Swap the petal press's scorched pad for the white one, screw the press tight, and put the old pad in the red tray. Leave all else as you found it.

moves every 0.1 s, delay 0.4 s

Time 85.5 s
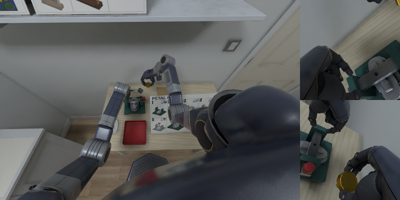C557 R495651382500600500403500524033t514523624i524571625m506572625r489543556l478541551e534621307 L458665363490599493507494400017t515476624i515431625m506457573r490460566l478461559e445618264 E473557

hold
hold
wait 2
L500509498i500501500
L500518499
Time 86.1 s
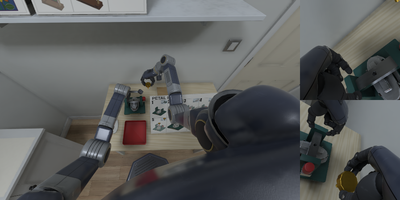C557 R495651382500600500403500524033t514523624i524571625m506572625r489543556l478541551e534621307 L458666363490599494507495400023t515479624i515427625m506457574r490460566l478461560e445619263 E473557

L499521498
L499518498
L499511498
hold
hold
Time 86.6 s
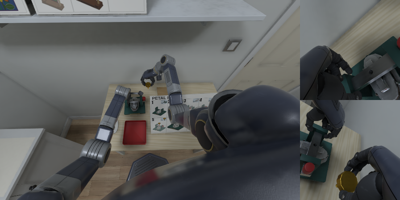C557 R495651382500600500403500524033t514523624i524571625m506572625r489543556l478541551e534621307 L458671363490599494507494400023t515479624i515427625m506457574r490460566l478461560e446619263 E473557

hold
Lt500496500i500504500
Lt500488500i501511500
Lt500493499i501508499m500500499r500500499l501500499
L500500499t500499500i500502500m500499500r500499500l501500500
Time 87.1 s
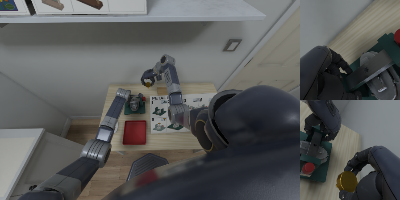C557 R495651382500600500403500524033t514523624i524571625m506572625r489543556l478541551e534621307 L458676363490599494507495400023t515479624i515427625m506457574r490460566l478461560e446619263 E473557

L501500498t500498500i500505499
L503499498501500499500t501485497i502516496m500500498r500500498l500500499
L506499499501500498500t502474491i504527490m500500497r500500497l500500497
L511499499500499496500t503471488i505531487m500500497
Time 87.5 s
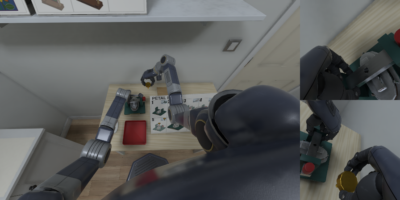C557 R495651382500600500403500524033t514523624i524571625m506572625r489543556l478541551e534621307 L458676363490599494507495400012t515472624i516433626m506457574r490460566l479461559e446619263 E473557

L517499499500499494500m500500497r500500497l501500497
L522499500501500492500t504471488m500500497r500500497
L523499500501500489500i505531487m500500497l501499498
L522499500501500487500t504472489m500500497r500500497l500499498
